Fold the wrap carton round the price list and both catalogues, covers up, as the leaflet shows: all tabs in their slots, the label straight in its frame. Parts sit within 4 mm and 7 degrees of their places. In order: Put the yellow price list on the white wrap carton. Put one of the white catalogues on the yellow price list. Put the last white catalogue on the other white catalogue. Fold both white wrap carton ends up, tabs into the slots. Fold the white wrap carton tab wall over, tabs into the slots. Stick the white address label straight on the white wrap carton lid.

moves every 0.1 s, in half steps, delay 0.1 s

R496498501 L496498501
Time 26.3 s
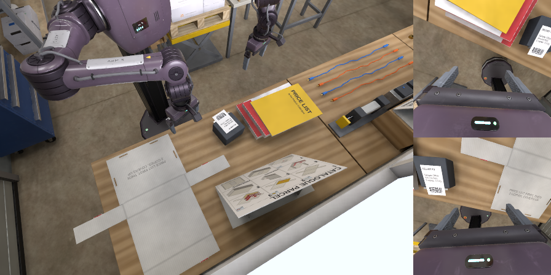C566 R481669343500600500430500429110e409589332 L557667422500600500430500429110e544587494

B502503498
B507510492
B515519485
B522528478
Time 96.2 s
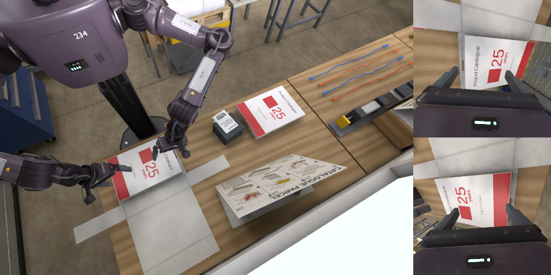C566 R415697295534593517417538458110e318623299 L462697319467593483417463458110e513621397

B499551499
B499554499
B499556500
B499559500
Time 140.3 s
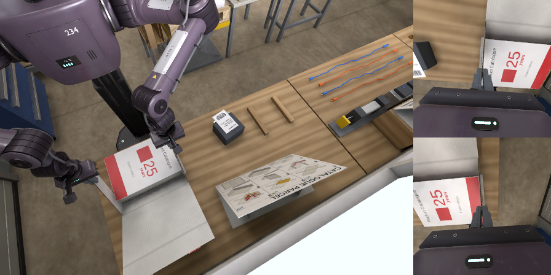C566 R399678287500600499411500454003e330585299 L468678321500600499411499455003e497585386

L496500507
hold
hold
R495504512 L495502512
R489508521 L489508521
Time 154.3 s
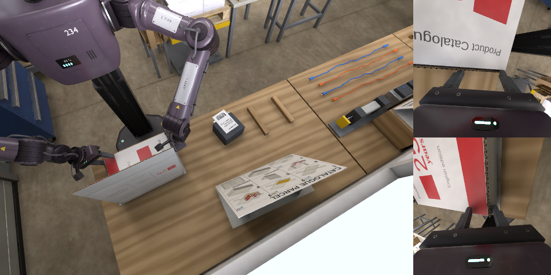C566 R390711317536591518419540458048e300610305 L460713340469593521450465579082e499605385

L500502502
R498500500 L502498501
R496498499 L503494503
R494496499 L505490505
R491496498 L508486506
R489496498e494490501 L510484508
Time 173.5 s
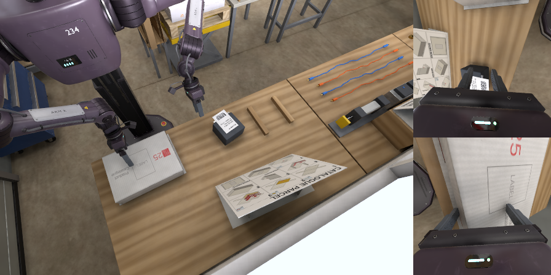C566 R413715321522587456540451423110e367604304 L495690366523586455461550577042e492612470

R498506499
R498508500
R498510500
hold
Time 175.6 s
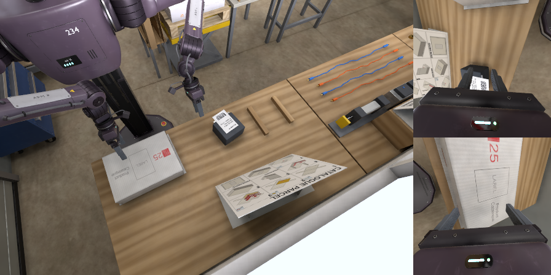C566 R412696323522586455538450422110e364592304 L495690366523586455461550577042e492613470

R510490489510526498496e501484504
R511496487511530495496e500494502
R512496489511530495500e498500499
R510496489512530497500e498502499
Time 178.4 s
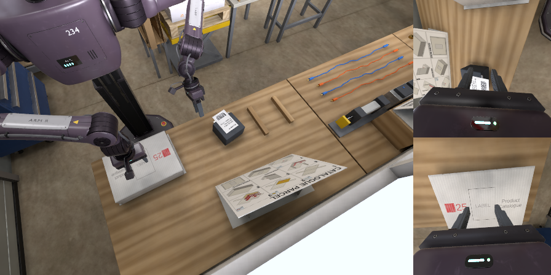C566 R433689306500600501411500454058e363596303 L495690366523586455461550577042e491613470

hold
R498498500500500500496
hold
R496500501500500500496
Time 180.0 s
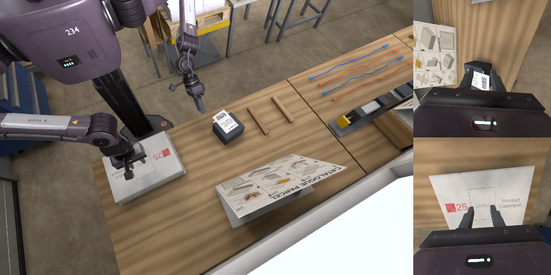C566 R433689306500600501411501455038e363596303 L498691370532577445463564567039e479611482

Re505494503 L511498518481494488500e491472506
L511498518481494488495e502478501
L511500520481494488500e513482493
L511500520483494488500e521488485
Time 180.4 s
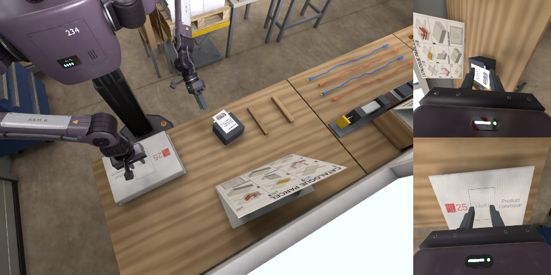C566 R433689305500600501411500454035e363595303 L500691374540566436466576556034e476605484

L513498518483494488500e528494479
L511498518481494490500e538494470
L511498520483494488500e558494451
L509498520483496488497e573498427
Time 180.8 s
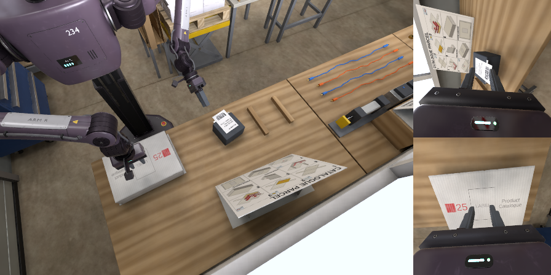C566 R433689305500600501411500454035e363595303 L503692378548553430471585544034e482602480

L509500518483496488500e571514421
L510502516481494488500e563534421
L507500511485496491500e544534438
L499498504e522518466
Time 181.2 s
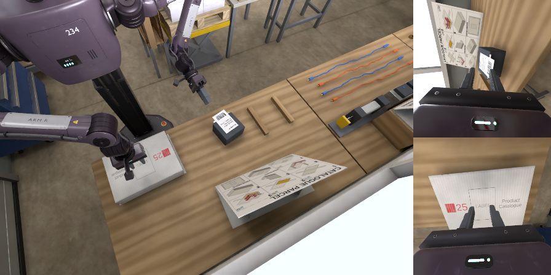C566 R433689305500600501411500454035e363595303 L506692383554539426477592532034e496604464

L497496503498498499500e512508483
Re505502503 Le507502488
L498498500
hold
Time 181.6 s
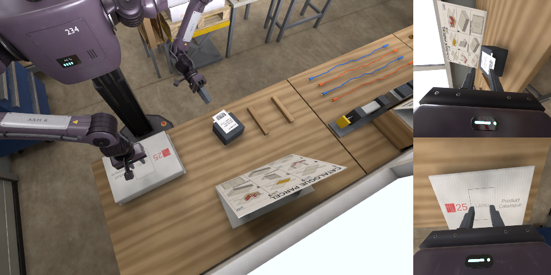C566 R433689306500600501411500455035e363595303 L506692383556536425479593529031e499607459

hold
hold
hold
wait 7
Le514500474
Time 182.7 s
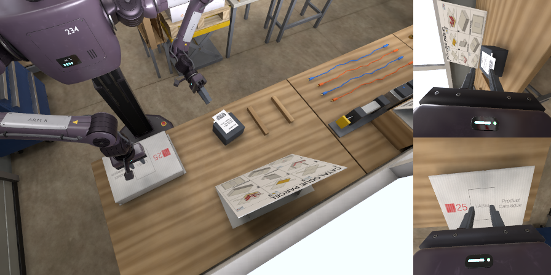C566 R433689305500600501411500455035e363595303 L506692383556536425479593529031e500607459

hold
hold
hold
Re504504501 Le510504481
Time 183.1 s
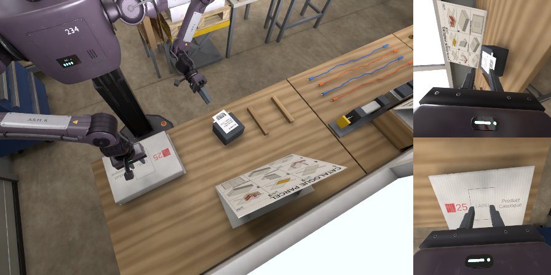C566 R433689305500600501411500455035e363595303 L507692383556536425479593529031e501606457

hold
hold
hold
R496500501e506502501 Le506500490
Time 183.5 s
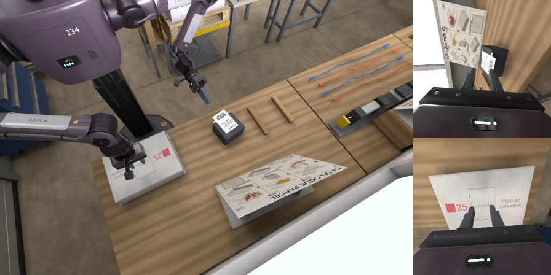C566 R433689305500600501411500454035e363596303 L506692383556536425479593529031e502607455

L500502500497500497500
L503512503490500492500
L509516504485500487497
L511518503483500488500
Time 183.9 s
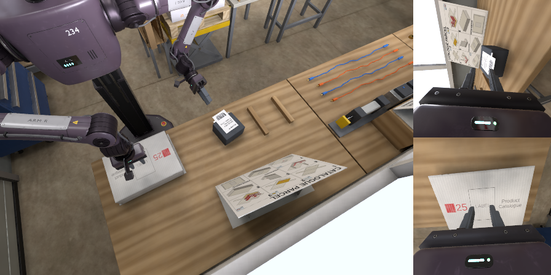C566 R433689305500600501411500455035e363596303 L507693383557531424481595525031e501611456

L511518503483500488500
L511518503483500488500e463558534
L509520502483500488496e454560538
L507520504485500487500e450560533
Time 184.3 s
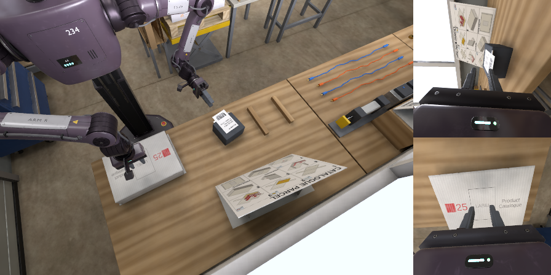C566 R433689306500600501411500454035e363596303 L510698384559515421491599512028e494624464

L507516504485500489500e456552523
L507512504489500490500e465542515
L504508501494500493500e477528508
hold
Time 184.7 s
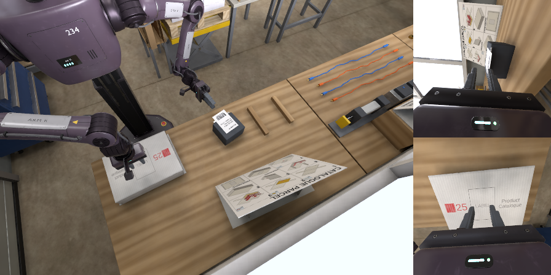C566 R433689306500600501411500455035e363596303 L512702384559501420499600501025e484636469

hold
hold
L497498503
hold
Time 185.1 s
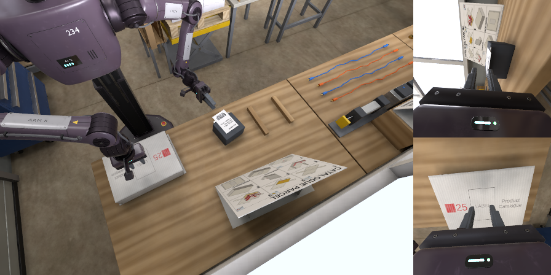C566 R433689305500600501411500455035e363596303 L513703384559500420500600500025e483637470

hold
L500500498
L502504493e490510502
L505508488e484516504
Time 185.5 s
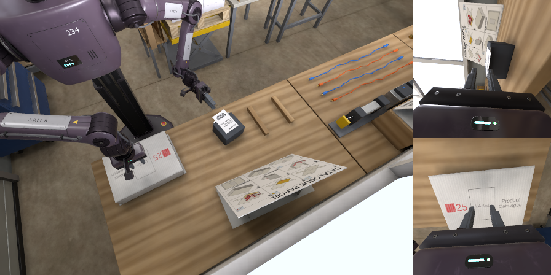C566 R433689305500600501411500454035e363596303 L513703384559500420500600500025e483637470

L507510486498500500497e486518501
L511510485e487518499
L511512485e489518497
L510508483500500500496e495514495
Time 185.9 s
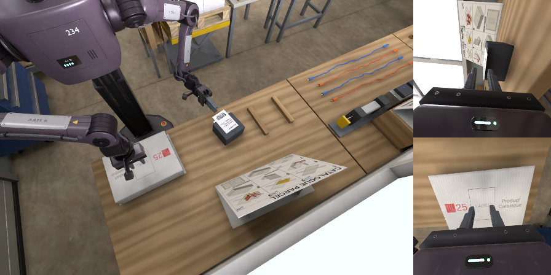C566 R433689305500600501411500455035e363596303 L515706381560499420500600499025e479641470

L510504481
L512500481
L512498483
L509498485
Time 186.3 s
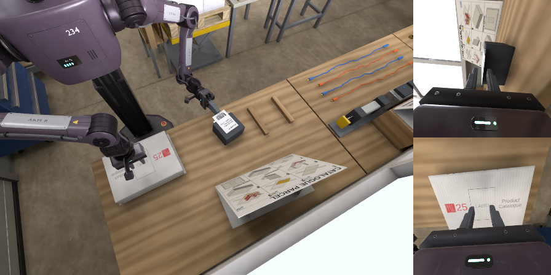C566 R433689305500600501411500455035e363596303 L518707376560499420500600499021e479643469

L506500490
L503500495502500500497
hold
hold
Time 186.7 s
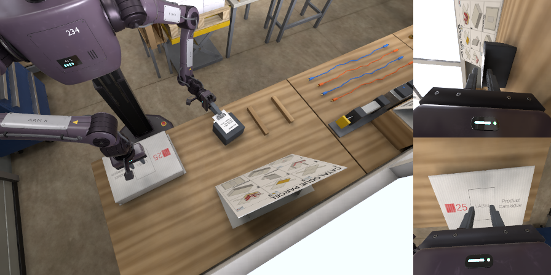C566 R433689305500600501411500455035e363596303 L520707374560500420500600500021e479644468

hold
hold
hold
hold
L496498501500500500482
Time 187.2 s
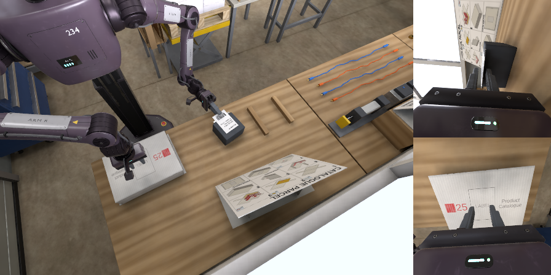C566 R433689305500600501411500455035e363596303 L520707374560500420500600500018e479644468

hold
hold
hold
hold
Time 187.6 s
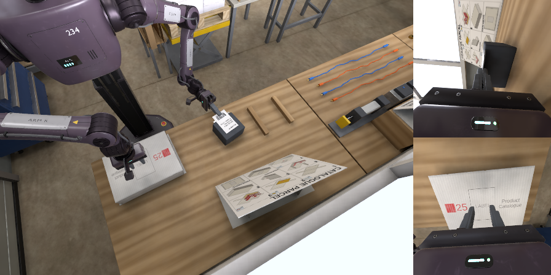C566 R433689305500600501411500455035e363596303 L520707374560500420500600500000e479644468

hold
L497496503
hold
L493494506
L492492508
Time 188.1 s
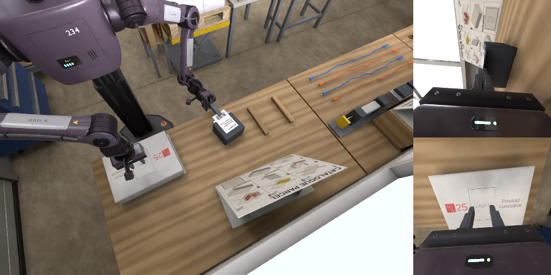C566 R433689305500600501411500455035e363596303 L520707374560500420500600500000e480644468

L492490510
L493488506
L495490505
L495488505
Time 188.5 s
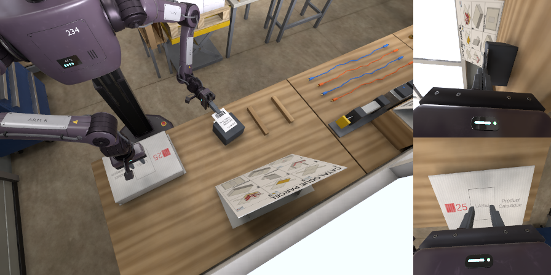C566 R433689306500600501411500455035e363596303 L519705376560500420500600500000e480642469

L495486503
L495486503
L495488505e496496507
L495488505e490498511
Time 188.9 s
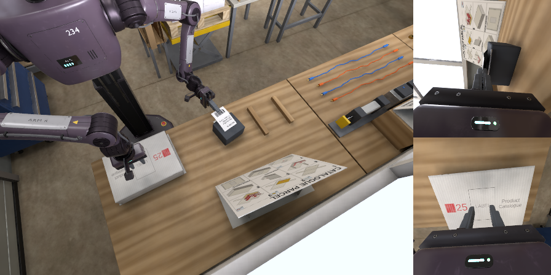C566 R433689305500600501411500455035e363596303 L518703377560500420500600500000e481639470

L493488504
L493488504
L495488503
L497488503
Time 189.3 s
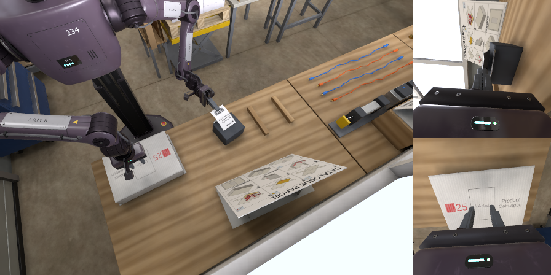C566 R433689306500600501411500455035e363596303 L517701377560500420500600500000e481638471

L497490503
hold
hold
hold
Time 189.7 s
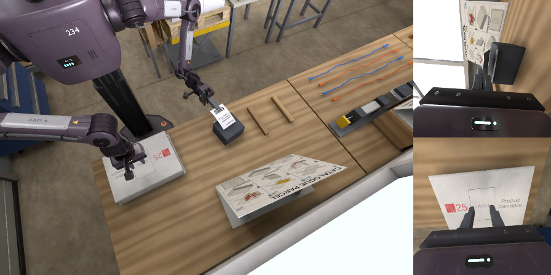C566 R433689305500600501411500455035e363596303 L517699378560500420500600500000e481636472

L486496495
L474494486500502498500
L459490477
L450488471500504500500
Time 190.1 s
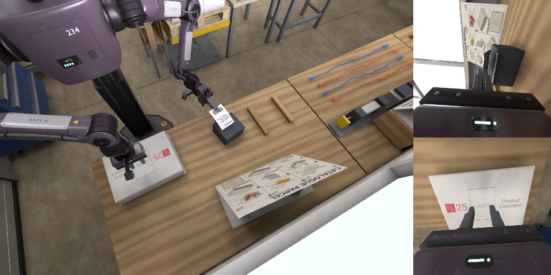C566 R433689306500600501411500454035e363596303 L515699376559500419500600500000e481637472

L445488470
L445488470498504500500
L445490470500506500500
L447492468
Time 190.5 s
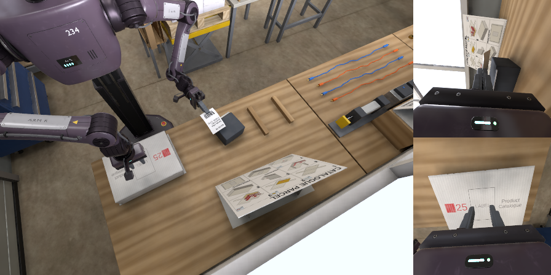C566 R433689305500600501411500455035e363596303 L504697370557500418500600500000e478641472

L447494468500504500500
L445498468
L445500468500504498500
L447500470500504498500
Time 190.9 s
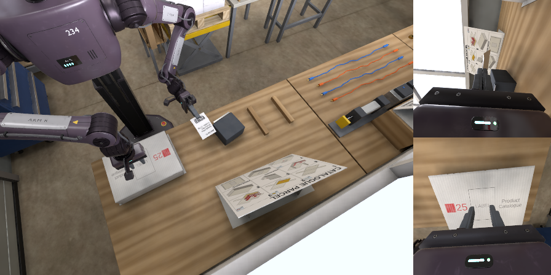C566 R433689305500600501411500455035e363596303 L492696362555500417500600500000e474646471

L447498470500504500500
L445498470
L445498470500504500500
L445496470
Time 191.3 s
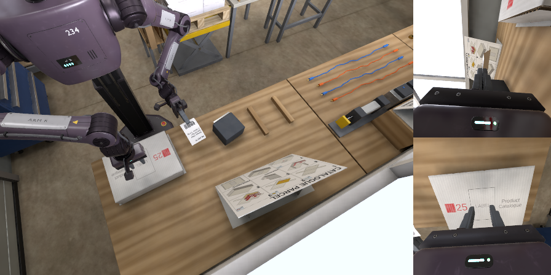C566 R433689305500600501411500455035e363596303 L481696355553500415500600500000e468653469

L445496470498504500500
L445498468
L445500468500504500500
L445498470
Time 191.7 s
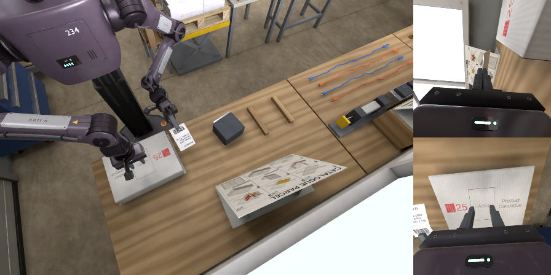C566 R433689305500600501411500455035e363596303 L469696348551499414500600499000e462660466

L445498470500504500500
L445498468500504500500
L445500468500504500500
L445500468e474526469
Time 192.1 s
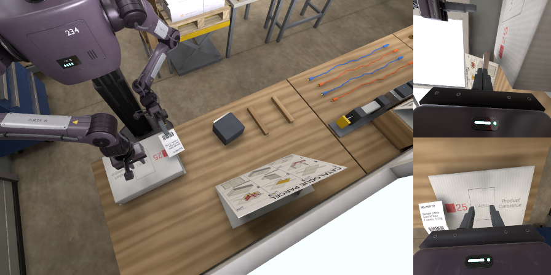C566 R433689305500600501411500455035e363596303 L457696341549499413500600500000e455666461

L447498468500504500500
L447500468
L445500470500502500500
L447502470500502500500
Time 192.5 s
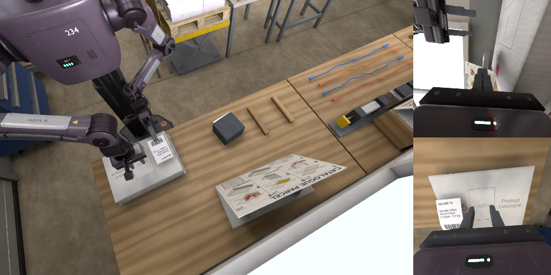C566 R433689305500600501411500455035e363596303 L445696333547500412500600500000e448671455

L447504468
L449504467500502500500
L451504467
L453506468500502500500
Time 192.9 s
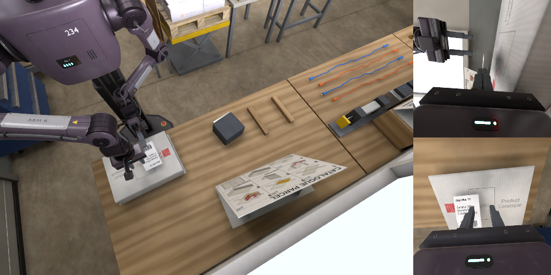C566 R433689305500600501411501455035e363596303 L432697325546500411500600500000e437676446

L463510474
L474514486
L486508495
hold
